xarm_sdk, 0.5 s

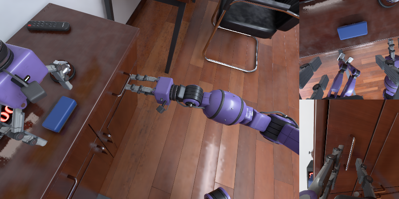R 714 61 66, 68 69 -26, -19 -19 -96, 40. L 583 323 305, -9 -9 -99, 70 -71 0, 128. Camera 341 206 682, 41 -25 -88, -43 -90 6
right.set_servo_cartesian([714.0, 60.8, 66.4, -105.2, 0.0, -44.7])
right.set_gripper_position(268)
left.set_servo_cartesian([582.7, 322.8, 305.5, 179.8, 7.2, 44.7])
left.set_gripper_position(850)

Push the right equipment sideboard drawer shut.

right.set_servo_cartesian([660.3, 6.6, 96.6, -105.0, 0.3, -44.4])
right.set_gripper_position(467)
left.set_servo_cartesian([582.5, 322.7, 305.7, 179.8, 7.1, 44.6])
